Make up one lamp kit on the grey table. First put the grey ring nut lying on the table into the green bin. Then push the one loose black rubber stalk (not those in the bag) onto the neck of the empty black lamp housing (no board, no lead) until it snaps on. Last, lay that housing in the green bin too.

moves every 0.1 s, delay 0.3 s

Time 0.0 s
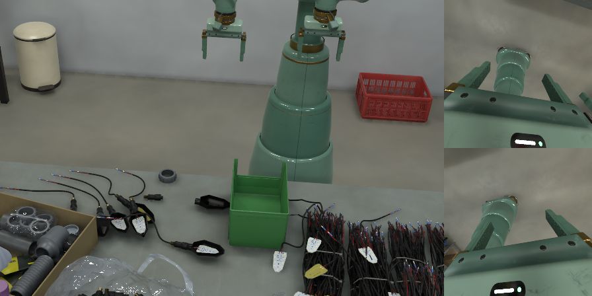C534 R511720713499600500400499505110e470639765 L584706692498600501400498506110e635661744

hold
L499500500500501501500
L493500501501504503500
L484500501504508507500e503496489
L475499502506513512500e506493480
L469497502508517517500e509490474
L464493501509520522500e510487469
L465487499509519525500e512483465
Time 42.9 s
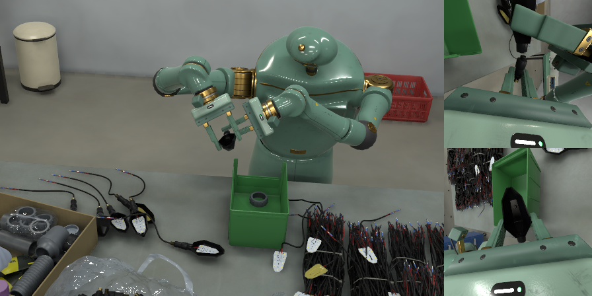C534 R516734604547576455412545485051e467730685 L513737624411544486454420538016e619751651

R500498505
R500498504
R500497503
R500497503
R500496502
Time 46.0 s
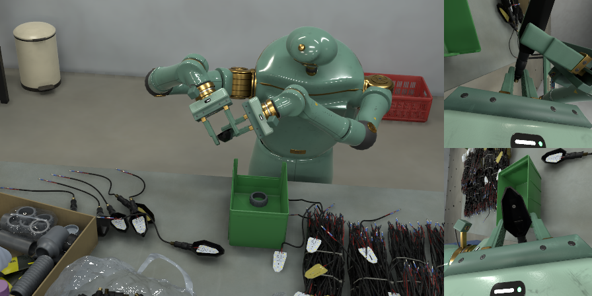C534 R515732608547567443413547484051e460734693 L513737625411544487454420539016e619751651

R500497497
hold
hold
hold
L500500502500500500524
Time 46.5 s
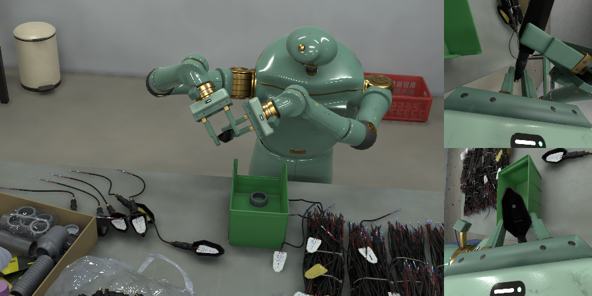C534 R515732607547568444413547484051e461734692 L513737624411544486454420538016e619751651

hold
hold
L501499501
L505497502
L513493503
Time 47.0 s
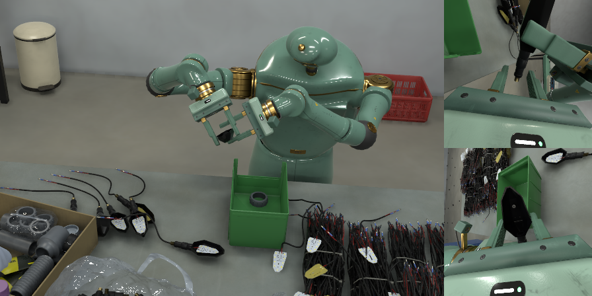C534 R515732607547567443413547484051e461734692 L513737624411544486454420538040e619751651

L524488504
L536485504
R503500499501500502500 L545486504
R508502495503499505500 L551489502
R514505489505498509500 L554492500
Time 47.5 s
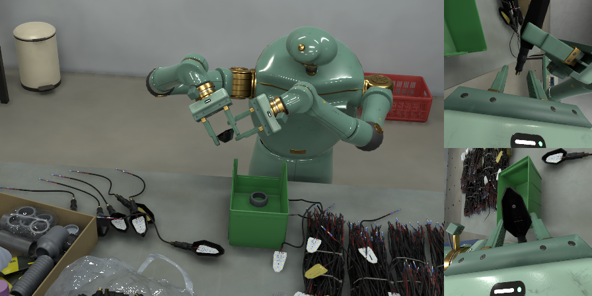C534 R515732607547567443413547484051e461734692 L522733625411544485454420538040e627751649

R520508484508497512500 L555494499
R523509481509496515500 L554495499
R524509481509496516500 L555495498
R524509481510497516500 L550496499500501499500
R524509479510497516500 L539497500
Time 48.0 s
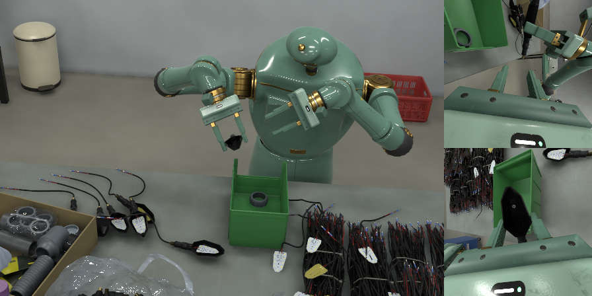C534 R523735600537581454407533484051e472727680 L550729626411543485454420538040e651754646

R523510479509497515500 L524498500
R521513480508497514500 L511499500
R517519481507497512500
R512528481505498509500 L500499501
R506531483502499506500
